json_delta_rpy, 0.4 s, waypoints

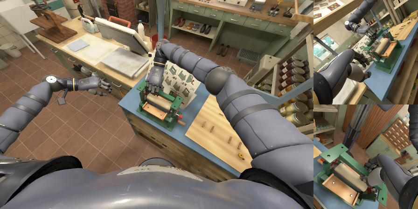R 513 20 245, -7 -3 -100, -94 34 5, 17, tips 18 32 124, 20 65 126, 4 63 125, -13 61 121, -27 58 109. L 481 302 250, 17 -40 -90, -37 82 -43, 20, tips 15 -30 125, 24 -64 126, 7 -64 126, -10 -40 66, -22 -39 59. Base. Camera 119 5 747, 52 3 -85, 6 -100 0

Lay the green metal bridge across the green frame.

{"right": {"position": {"x": -0.4, "y": -1.5, "z": -7.0}, "rotation": {"roll": -0.6, "pitch": 0.9, "yaw": 0.5}, "grip": 0.03, "thumb": {"thumb_x": -0.4, "thumb_y": 32.2, "thumb_z": -14.6}, "index": {"index_x": 0.5, "index_y": -16.3, "index_z": -5.4}, "middle": {"middle_x": 1.2, "middle_y": -9.1, "middle_z": -3.9}, "ring": {"ring_x": 0.9, "ring_y": -3.4, "ring_z": -0.9}, "little": {"little_x": 0.6, "little_y": -0.4, "little_z": -0.6}}, "left": {"position": {"x": -0.5, "y": -0.7, "z": 0.5}, "grip": 0.21, "thumb": {"thumb_x": 0.0, "thumb_y": 0.5, "thumb_z": 0.0}, "index": {"index_x": 0.0, "index_y": -0.4, "index_z": 0.0}, "middle": {"middle_x": 0.0, "middle_y": -0.4, "middle_z": 0.0}, "ring": {"ring_x": 0.0, "ring_y": 0.3, "ring_z": -0.7}, "little": {"little_x": 0.4, "little_y": 0.2, "little_z": 0.0}}, "base": {"forward": 0.0, "left": -0.1, "turn_left": 0.0}}
